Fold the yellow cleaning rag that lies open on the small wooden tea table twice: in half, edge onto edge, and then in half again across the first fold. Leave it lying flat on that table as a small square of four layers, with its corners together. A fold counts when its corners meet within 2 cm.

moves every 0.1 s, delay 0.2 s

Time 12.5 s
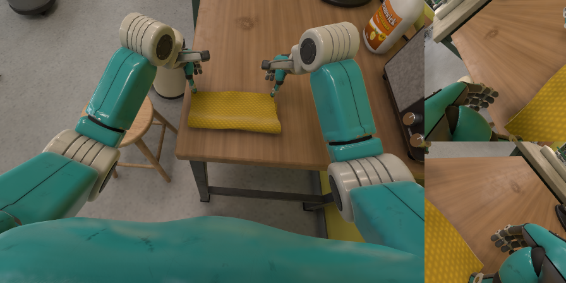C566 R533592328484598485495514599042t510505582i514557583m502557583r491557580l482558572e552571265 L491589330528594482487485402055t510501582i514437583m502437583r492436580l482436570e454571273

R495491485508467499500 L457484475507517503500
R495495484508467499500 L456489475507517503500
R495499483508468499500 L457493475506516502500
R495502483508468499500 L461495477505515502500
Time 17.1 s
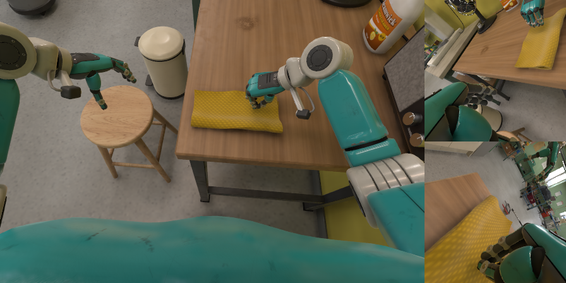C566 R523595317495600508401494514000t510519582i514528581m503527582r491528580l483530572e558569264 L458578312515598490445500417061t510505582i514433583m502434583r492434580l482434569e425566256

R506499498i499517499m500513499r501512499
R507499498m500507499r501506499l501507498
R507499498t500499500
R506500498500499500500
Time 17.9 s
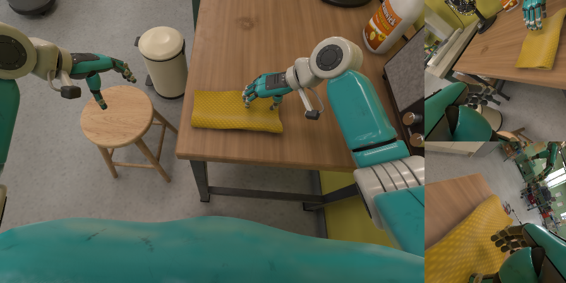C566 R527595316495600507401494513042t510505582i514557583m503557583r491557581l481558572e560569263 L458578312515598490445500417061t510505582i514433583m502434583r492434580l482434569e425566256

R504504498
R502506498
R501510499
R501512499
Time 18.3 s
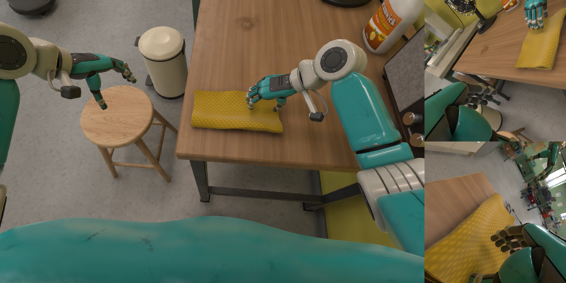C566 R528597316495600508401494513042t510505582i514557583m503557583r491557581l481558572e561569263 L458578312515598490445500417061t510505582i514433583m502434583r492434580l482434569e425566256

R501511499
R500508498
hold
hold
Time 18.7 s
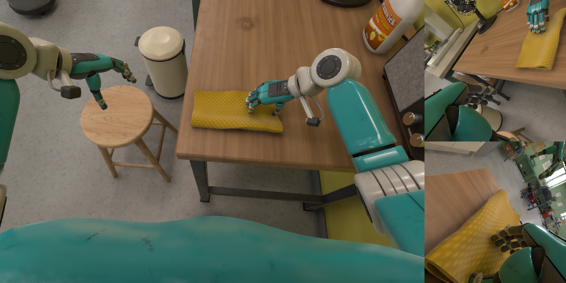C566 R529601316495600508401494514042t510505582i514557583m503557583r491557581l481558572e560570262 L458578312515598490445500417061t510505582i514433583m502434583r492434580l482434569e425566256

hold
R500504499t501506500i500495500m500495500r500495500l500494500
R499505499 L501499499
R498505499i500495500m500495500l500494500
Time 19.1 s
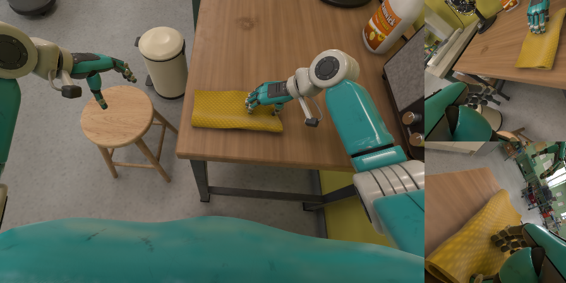C566 R529601316496600508401495514042t509505582i514556583m503557583r491557581l481558572e560570263 L458578312515598490445500417061t510505582i514433583m502434583r492434580l482434569e426566257

R497504499i500495500m500495500r500495500l500494500
R497504499i500495500m500495500r500495500l500494500
R497504499t501502500i500495500m500495500r500494500l500494500
R497504499i500495500m500495500r500494500l500494500
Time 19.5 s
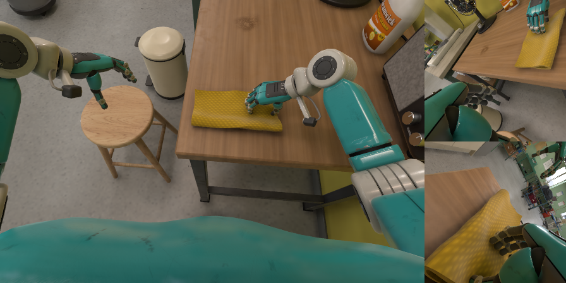C566 R528601316496600508401495514038t509503582i514551583m503551583r491550581l481548572e559570263 L458578313515598490445500417061t510505582i514433583m502434583r492434580l482434569e426566257

R497504499i500495500m500495500r500494500l501495500
R497504499i500495500m500495500r500494500l501495500
R497504499i500495500m500495500r500494499l500495500
R497505499i500495500m500495500r500493499l500496500
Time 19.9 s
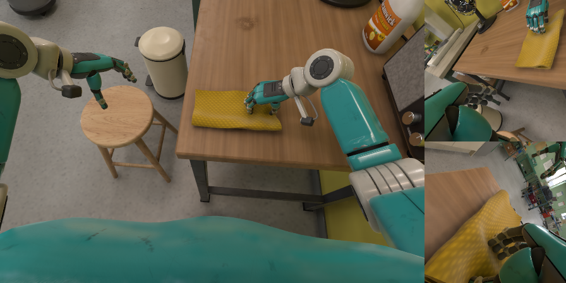C566 R527601317496600508401495513035t509502582i514547583m503547583r491544581l482542572e559570264 L458578313515598490445500417061t510505582i514433583m502434583r492434580l482434569e426566257

R497505499i500495500m500495500r500494500l500495500
R497504499t501503500i500495500m500495500r500495500l500495500
Ri500494500m500495500r501494500l500495500
R499505499i500494500m500494500r501494499l501495500
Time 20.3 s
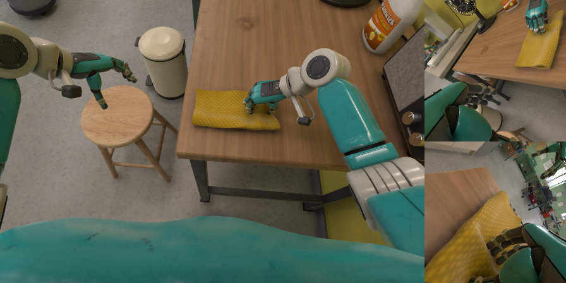C566 R525601317496600508401495513030t508501582i514542583m503541583r491537581l482537572e558570264 L458578313515598490445500417061t510505582i514433583m502434583r492434580l482434569e426566257

R499503498t501502501i500494500m500494500r500494499l501496500
R498492498t501502500i500493499m500494499r500495499
R496482499i500493498m500494499
R497483499t501500500i500494498m500494500
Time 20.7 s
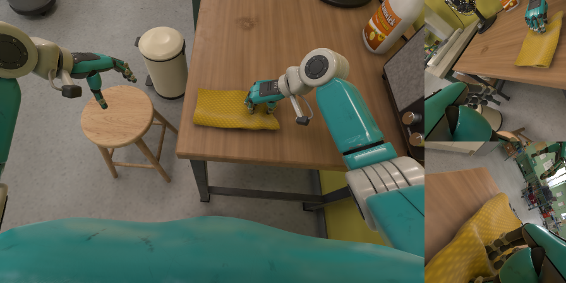C566 R525601317496600508401495514025t508500582i514536583m502535583r491531580l482531572e558570264 L458578313515598490445500417061t510505582i514433583m502434583r492434580l482434569e426566257

Rt501507500m500498500
Rt501519499i499493497m501496498
Rt500507500i500499500m500498500
Rt500510500
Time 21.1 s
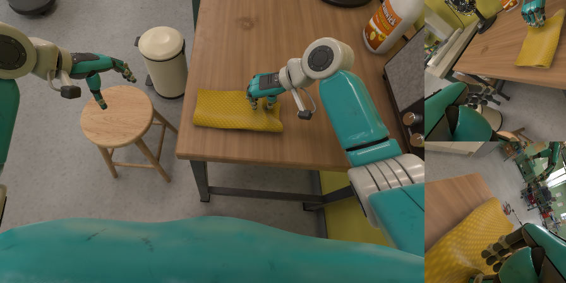C566 R523596316495600508401494513014t510505582i514529581m502529583r492528580l482530572e558569264 L458578312515598490445500417061t510505582i514433583m502434583r492434580l482434569e425566256

Rt500508500
hold
Rt500507500
Rt500506500
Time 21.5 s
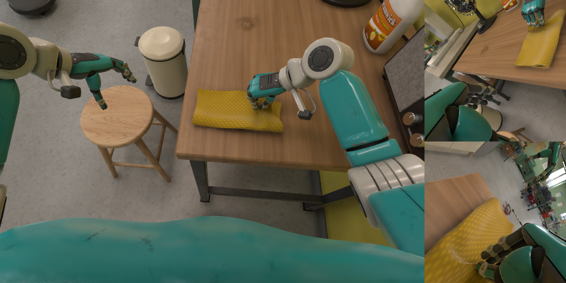C566 R523596316495600507401494513000t510519582i514528581m502528583r492528580l482530572e558569264 L458578312515598490445500417061t510505582i514433583m502434583r492434580l482434569e425566256

Rt500506500
Rt500504500i500502501m500504500r500504501l500502500
R501500499t500490499i500515501m500519499r500520502l499513501
R502501498t500481499i500524501m500526500r499527501l499524501
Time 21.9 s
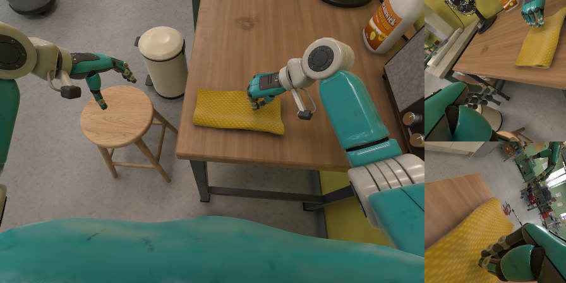C566 R523596316495600507401494513000t510523583i514530582m502528583r492528580l482530572e558569264 L458578312515598490445500417061t510505582i514433583m502434583r492434580l482434569e425566256

R504502498i500523500m500523500r499521500l499522500
R505503498i500515500m501513500r501509499l500514499
R505504498r501505499l501508499
R505504498i500502500
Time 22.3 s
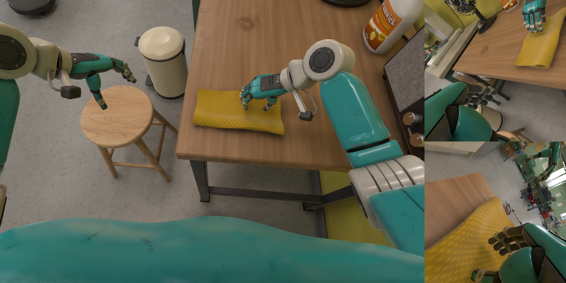C566 R525597316495600507401494513039t510506582i514555583m502555583r491554581l481554573e559569264 L458578312515598490445500417061t510505582i514433583m502434583r492434580l482434569e425566256

R507501499
R509498501500500501500
R510496501
R511496501500501501500
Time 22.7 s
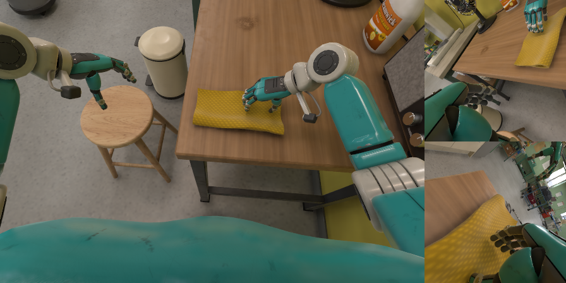C566 R527598316495600507401494514042t510505582i514557583m503557583r492557581l482559572e560569263 L458578312515598490445500417061t510505582i514433583m502434583r492434580l482434569e425566256

R510497501
R509497501501501501500
R507497500
R506498500500501501500
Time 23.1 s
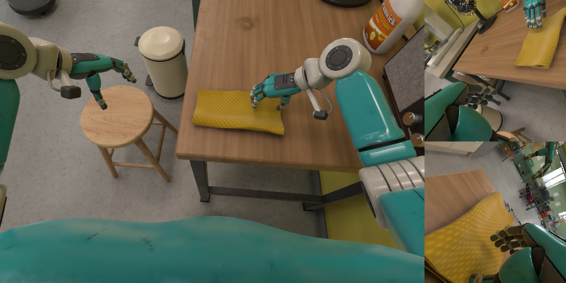C566 R531597317494600508401493514042t510505582i514557583m503557583r492557581l482559572e561568263 L458578312515598490445500417061t510505582i514433583m502434583r492434580l482434569e425566256

hold
R502499499
hold
hold
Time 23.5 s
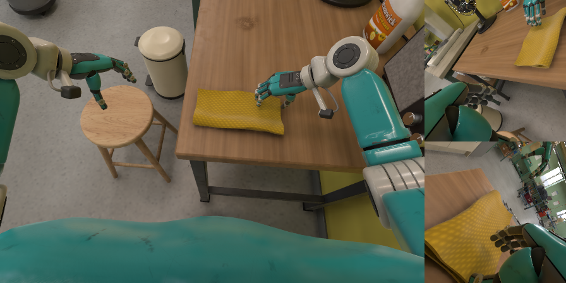C566 R533596318493599508402492515042t510505582i514557583m503557583r492557581l482559572e562568263 L458578312515598490445500417061t510505582i514433583m502434583r492434580l482434569e425566256

R503507501500500501500
R506513503501500503500
R505514502
R502511500
R500508499
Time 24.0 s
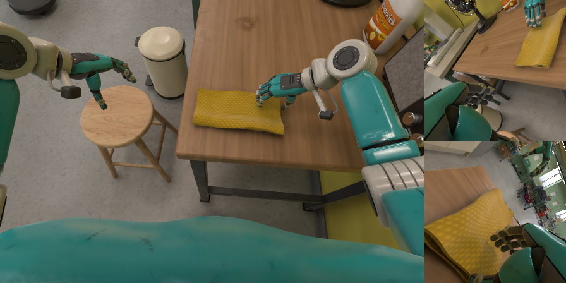C566 R534599319491599508402490515042t510505582i514557583m503557583r492557581l482559572e562568264 L458578312515598490445500417061t510505582i514433583m502434583r492434580l482434569e425566256

R500505498
hold
R501505499
Rt501500501m500501500
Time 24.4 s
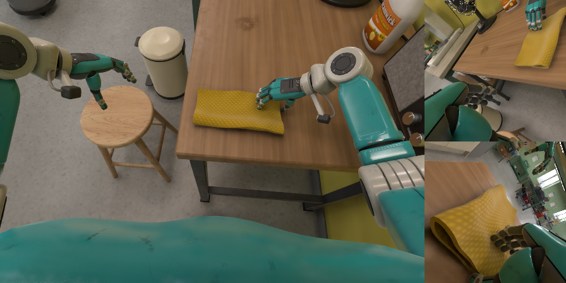C566 R534602319490599509402489515042t509505582i514557583m503557583r492557581l482559572e561568264 L458578312515598490445500417061t510505582i514433583m502434583r492434580l482434569e425566257

Rt501500501i499500500
hold
R499505499t501505500i500496500m500495500r500495500l500496500
R498506499
R497506499i500495500m500495500r500495500l500496500
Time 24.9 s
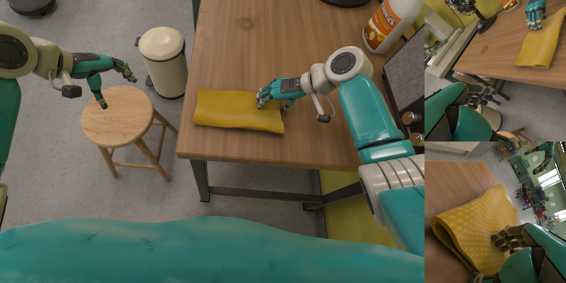C566 R535602320491599509402489515042t509505582i514557583m503557583r492557581l482558572e561568265 L458578313515598490445500417061t510505582i514433583m502434583r492434580l482434569e426566257

R496506499i500495500m500495500r500495500l500496500
R496506499i500495500m500495500r500495500l500496500
R496506499t501502501i500495500m500495500r500495500l500496500
R495506499i500495500m500495500r500494500l500496500
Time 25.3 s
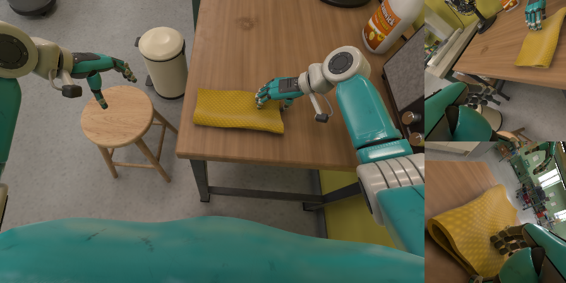C566 R534602320491599509402489515041t509503582i514554583m503553583r492551581l482553572e560568265 L458578313515598490445500417061t510505582i514433583m502434583r492434580l482434569e426566257

R495506499i500495500m500495500r500494500l500496500
R495506499t501502500i500495500m500496500r500494500l500496500
R496506499t501502500i500496500m500496500r500494500l500495500
R496506499i500496500m500496500r500494500l500495500
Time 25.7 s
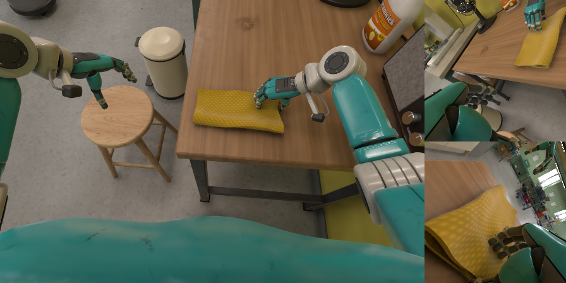C566 R532602320491599509402490515039t509499582i514548582m503547582r492544581l482548572e560568265 L458578313515598490445500417061t510505582i514433583m502434583r492434580l482434569e426566257

R496506499i500497501m500497501r500494499l500494500
R496506499i500497501m500497501r500493499l500494500
R496506499i500497501m500497501r500494500l500494500
R497506499i500497501m500497501r500495500l500494500
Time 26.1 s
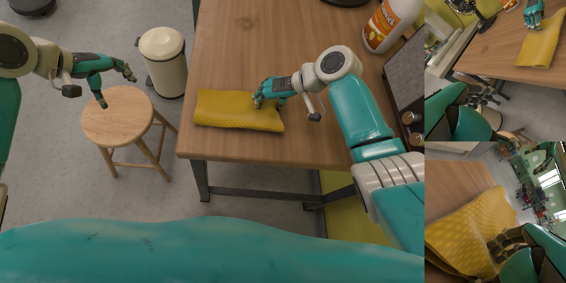C566 R530602320491599509402489515033t508499582i514542582m503541582r492538581l482542572e559568266 L458578313515598490445500417061t510505582i514433583m502434583r492434580l482434569e426566257

R498506499i500497501m500497501r500494500l500494500
R498499499i500497501m500497501l501494500
R497486499i500502501m500496501
R497481499i500503500m500496500
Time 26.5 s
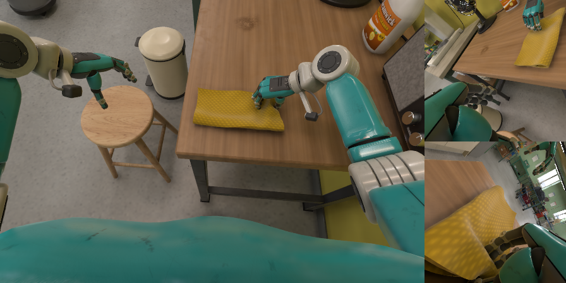C566 R529601321490599509402489515025t509500582i514535582m503535582r491531581l481533573e558568266 L458578313515598490445500417061t510505582i514433583m502434583r492434580l482434569e426566257

R498486498m500495500
Rt500508501i500495499m500499499
Rt501519499i499489497m500498498
Rt502528495i499485493m501496496
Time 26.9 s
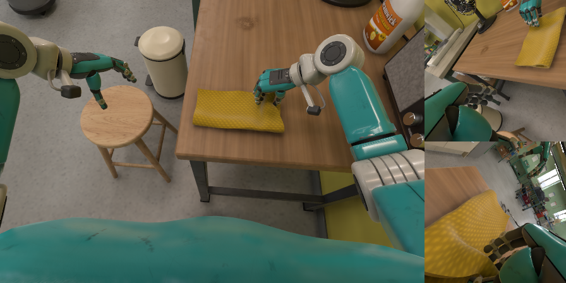C566 R528596320490599509402489515023t510501582i514537583m503530583r491529581l482530573e559568265 L458578312515598490445500417061t510505582i514433583m502434583r492434580l482434569e425566256

Rt503528491i498484492m501491497
Rt502523491i498487493
hold
Rt502524491
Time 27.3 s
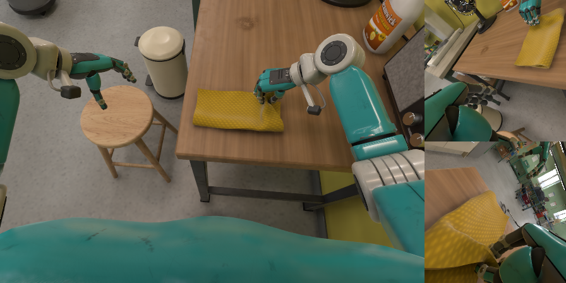C566 R528596320490599509402489515003t510516581i513529581m504528581r491528581l482530573e559568265 L458578312515598490445500417061t510505582i514433583m502434583r492434580l482434569e425566256

Rt503526490m501496497
Rl499501500
R502500498t501518494i499497498m500504500r499507501l497507502
R503501498t500502500i501515503m498520503r498519502l497519502
R504502498t500490500i501524502m499527502r499526500l499527500
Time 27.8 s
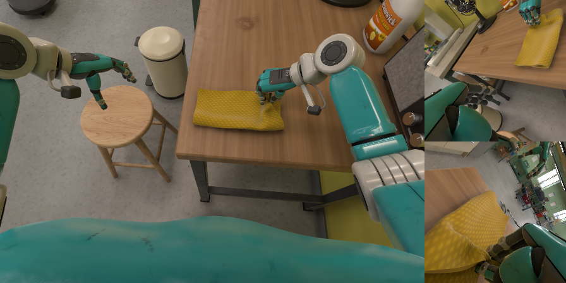C566 R528596320490599509402489515001t510516582i514528581m503526581r491529581l482530572e559568265 L458578312515598490445500417061t510505582i514433583m502434583r492434580l482434569e425566256

R505503498t500486501i501525501m500525501r501519499l502520498
R506503498i500518499m501513499r502508498l502509498
R506502498i500508499m501507499r502505499l502504499
R506499498l501502499
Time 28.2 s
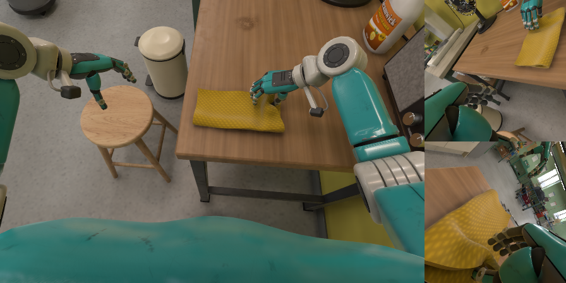C566 R530598320490599509402489515039t510506582i514555583m502554584r491554581l481555573e560568265 L458578312515598490445500417061t510505582i514433583m502434583r492434580l482434569e425566256

R507496497r500503500l500503499
R505494498t500501500l500502499
R502492498
R495491495498499497500
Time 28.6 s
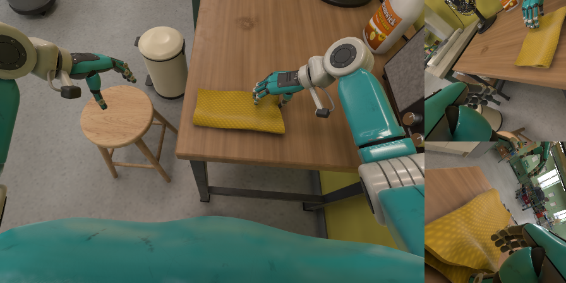C566 R532597319490599509402489515043t510504582i514557583m503557583r492557580l482557572e561568264 L458578312515598490445500417061t510505582i514433583m502434583r492434580l482434569e425566256

R488492491497499494500
R484495489496499493500
R483499488496499494500
R484501489496499494500
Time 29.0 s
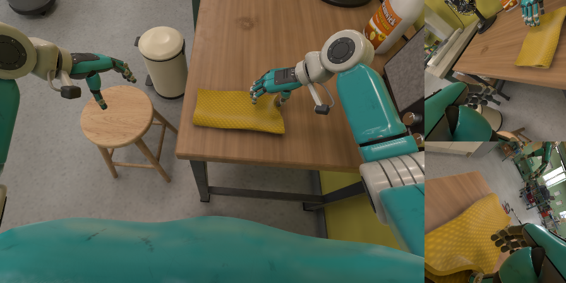C566 R529594317496600506401495515043t510505582i514557583m503557583r492557581l482558572e561567265 L458578312515598490445500417061t510505582i514433583m502434583r492434580l482434569e425566256

R486502490497499494500
R488502492498499496500
R492502493498499497500
R496501495
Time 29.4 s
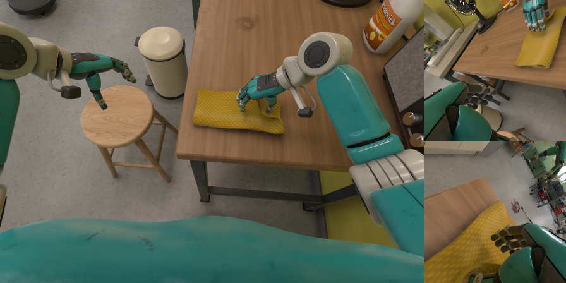C566 R523595313504600501401504513043t510505582i514557583m503557583r492557581l482558572e559568265 L458578312515598490445500417061t510505582i514433583m502434583r492434580l482434569e425566256

hold
hold
hold
hold
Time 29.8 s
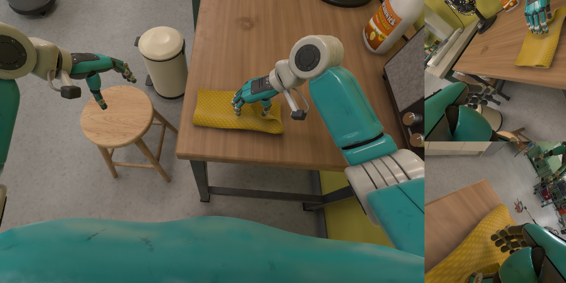C566 R521595312506600499401506512043t510505582i514557583m503557583r492557581l482558572e558569265 L458578312515598490445500417061t510505582i514433583m502434583r492434580l482434569e425566256

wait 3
R505500502500501500500
R509501505
R514502506501502500500
R518503507502503500500
R520503506501503500500
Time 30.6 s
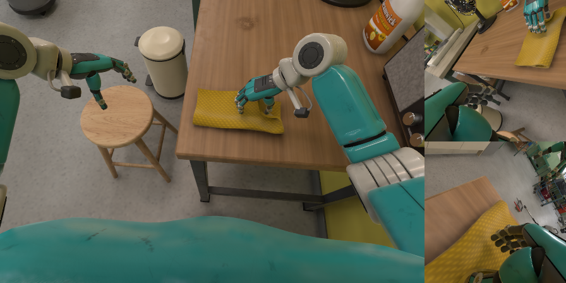C566 R523596314506600499401506514043t510505582i514557583m503557583r492557581l482558572e558568266 L458578312515598490445500417061t510505582i514433583m502434583r492434580l482434569e425566256

R520502505501503500500
R521502503501503499500
R522502501501503499500
R521501499501503500500
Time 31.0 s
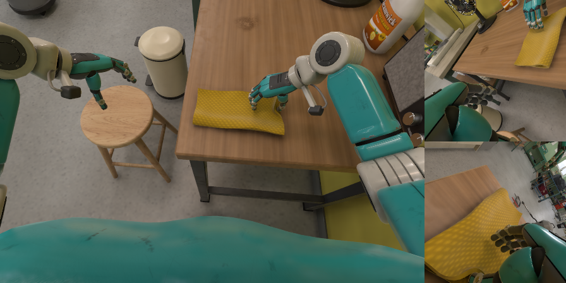C566 R531597316506600500402506518043t510505582i514557583m503557583r492557581l482558572e561567265 L458578312515598490445500417061t510505582i514433583m502434583r492434580l482434569e425566256

R520500498502503500500
R515495497
R508489495
R503490496
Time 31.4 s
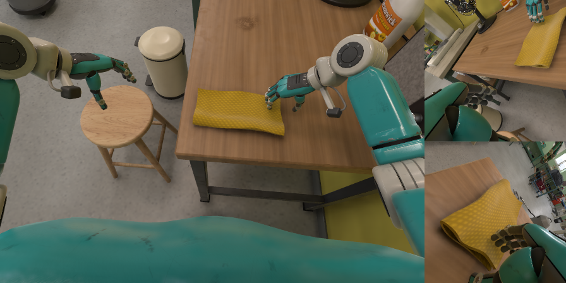C566 R540597317507600502403506522043t510505582i514557583m503557583r492557581l482558572e564566263 L458578312515598490445500417061t510505582i514433583m502434583r492434580l482434569e425566256

hold
hold
hold
R493499497499499500500 L501502500502503499500t500494500i500506500m500505500r500505500l500506503
R484499495499498499500 L503505501504507497500
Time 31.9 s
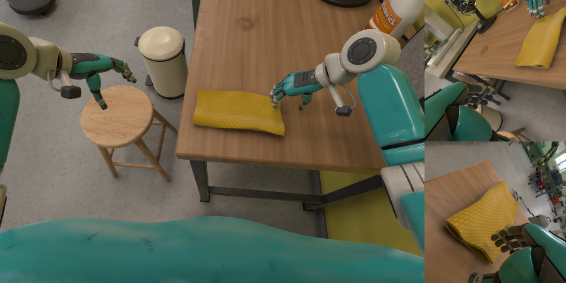C566 R541595316507600502403507522043t510505582i514557583m503557583r492557581l482558572e566565262 L458578312515598490445500417061t510505582i514433583m502434583r492434580l482434569e425566256

R475499493499496499500 L505508502507511496500t500494500i500505500m500505500r500505500l500506503
R469500492498495499500 L506510503509514495500t500495500i500505500m500505500r500505500
R468505492498495499500 L506511504510515494500t500495500i500503500m500501500
R471510493498495499500 L506511504510515494500t501486500i500507500m500503500
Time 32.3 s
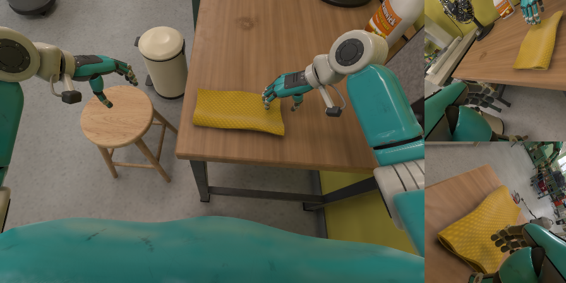C566 R535594314508600501402508519043t510505582i514557583m503557583r492557581l482558572e564566263 L459580313518598494438506422050t510499582i514439583m502439583r492438580l482440572e426567255

R482512495 L507510504509515495500t500493500i500503500
R494511497499499499500 L507510504509515495500t500502500i500499500
R500507498 L507511504510516495500i500498500
R500504499 L507511504510516494500t500506500
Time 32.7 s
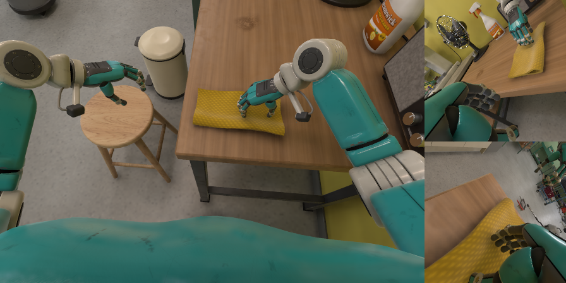C566 R524599312510600499401510513043t510505582i514557583m503557583r492557581l482558572e558569265 L462585316526596503422523442035t510488582i514445583m502443583r492442580l481441572e430570256

R495502499 L507511504510515494500
R489500499 L506511504509515495500
R482500500 L506511505509515495500
R477500501 L506510505509515495500
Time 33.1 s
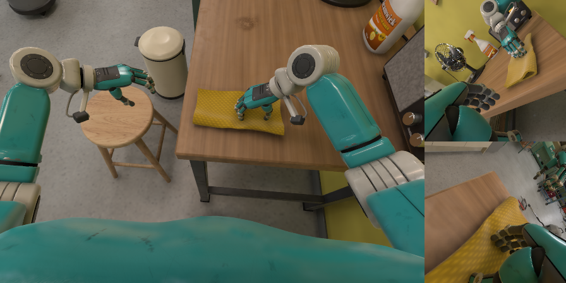C566 R523600312510599498401510513042t510505582i514556583m503556583r492557581l482558572e558569265 L464590318535593509415536462042t510495582i514443583m502443583r492442580l481441572e432571258

R476500501i499501500 L506510504509515495500
R478500501 L505509503509513495500
R483500500 L504507503507510496500
R487500499 L504505502505508498500
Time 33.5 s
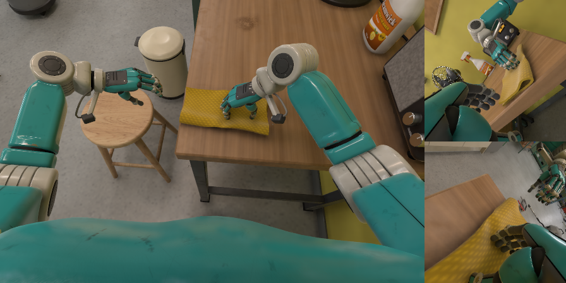C566 R514600313510599498401510513041t510505582i514556583m503556583r492557581l482558572e553569267 L467594320544589512412546486042t510495582i514443583m502443583r492442580l481441572e437571264

R493500499i500502500 L502502500503505499500
Rm500502500
hold
hold
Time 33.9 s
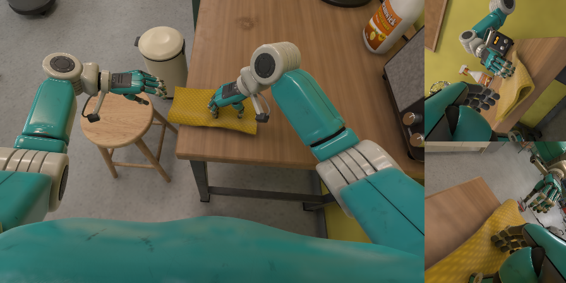C566 R509600313510599498401510513041t510505582i513556583m503556583r492557581l482558572e549569268 L468597322550586513413550501042t510495582i514443583m502443583r492442580l481441572e439569268

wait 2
Ri501502501m499502501 L502499498
hold
Ri501502500
hold
Rm500502500
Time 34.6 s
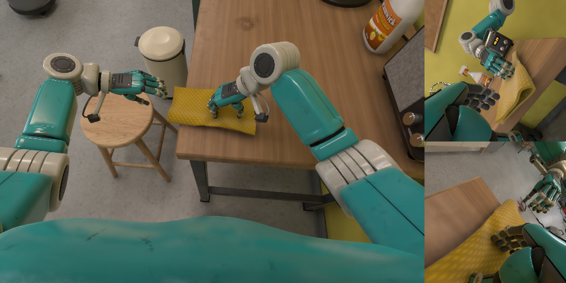C566 R509600313510599498401510513042t510505582i514557583m502557583r492557581l482558572e549569269 L469597321550586513413550500042t510495582i514443583m502443583r492442580l481441572e439570268

hold
L504502499500500498500
L509507499500500494500
Ri500501500 L516511499500501491500
L522512498500501491500
L524509498500501493500
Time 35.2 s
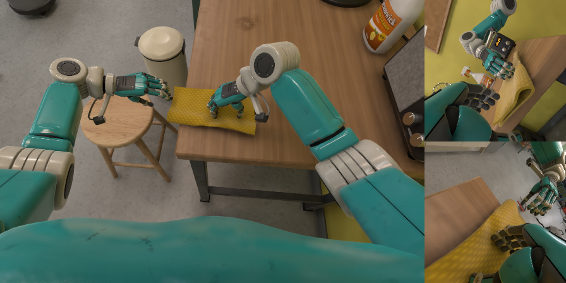C566 R509600313510599498401510513042t510505582i514557583m502557583r492557581l482558572e549569269 L471599322554583513416555500042t510495582i514443583m502443583r492442580l481441572e441570269

L523505497
R500497499 L520502497
R500491498 L516499497
R503483498500504501500t500491500i500510499m501512500r500509500l500508497 L512496497t500495500i500505500m500505500r500505500l500505500
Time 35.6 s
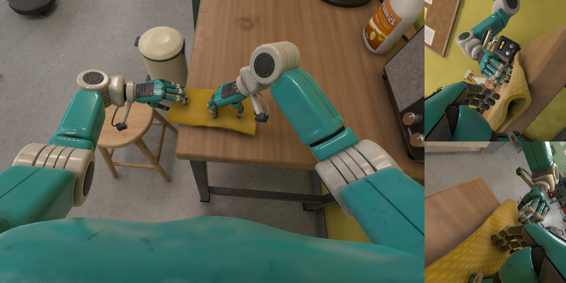C566 R509600313510599498401510513042t510505582i514557583m502557583r492557581l482558572e549569268 L480603321561578512421561501042t510495582i514443583m502443583r492442580l481441572e447571270

R507476497500511502500i500509500m500509500 L506494497
R513474496499517503500i500506500m500505500 L502492498t500495500i500505500m500505500r500505500
R519477494499519504500e512503491 L500492499t500495500i500505500m500505500r500505500l500504500
R524481493499519504500i500499500e513504488 L500494499t500496500i500505500m500505500r500505500l500505500
